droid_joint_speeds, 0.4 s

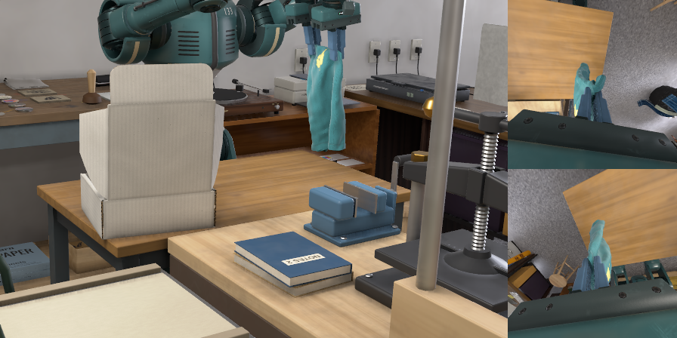R joints 113 -17 -94 37 122 -95 -118, 485 145 314, -8 18 -98, -12 -98 -17, 8. L joints 129 38 -100 113 114 -98 64, 384 156 313, 12 15 -98, 12 98 16, 6. Torso joints 419. Base. Camera 1969 -1110 561, -79 55 -27, 56 83 4

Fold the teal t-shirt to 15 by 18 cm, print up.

[-0.07, 0.15, -0.07, 0.30, 0.05, 0.26, 0.08, 0.94, -0.01, -0.03, -0.13, 0.11, -0.11, 0.07, 0.06, 0.95, 0.003, 0.000, 0.000, 0.000]
